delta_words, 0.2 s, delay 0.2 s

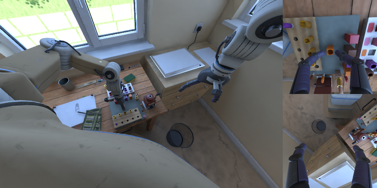R 255 364 228, 0 100 0, -93 0 37, 126, tips 0 -74 146, 0 74 147. L -134 610 291, 0 100 -1, -37 1 93, 28, tips 0 23 146, 0 -22 147. Base. Camera 662, 0 84 54, 100 0 0

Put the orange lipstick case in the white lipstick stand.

R right 0 tipaway 0 L left 1 down 11 near 1 tipaway 0 close 1t500500500i500500500 B500500500
